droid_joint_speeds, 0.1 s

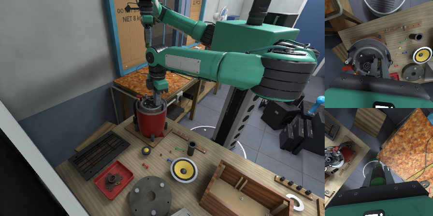R joints 115 57 -88 110 111 -106 -109, 499 -296 401, 0 0 -100, -26 -97 0, 29. L joints 100 20 -100 92 -81 83 70, 592 25 217, 1 0 -100, 2 100 0, 9. Torso joints 604. Base. Camera 837 516 602, -39 -69 -61, -88 46 4

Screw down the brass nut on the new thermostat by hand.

[-0.05, 0.03, -0.02, 0.05, -0.04, 0.06, 0.01, 1.00, -0.09, 0.01, 0.03, 0.01, -0.08, -0.01, -1.88, 1.00, 0.035, 0.000, 0.000, 0.00]
